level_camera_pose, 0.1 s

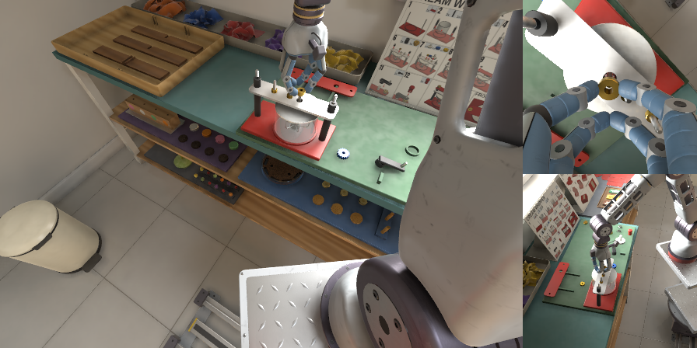R 94 370 515, 1 100 -1, -97 1 -26, 16, tips 18 -17 147, 18 16 147, -18 5 146, -18 -6 146. Head -5 56. Camera 534, 0 83 55, 100 0 0
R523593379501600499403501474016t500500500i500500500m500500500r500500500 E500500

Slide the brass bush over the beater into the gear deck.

R523593379501600499403501474002t500509497i500487495m500488494r500512495
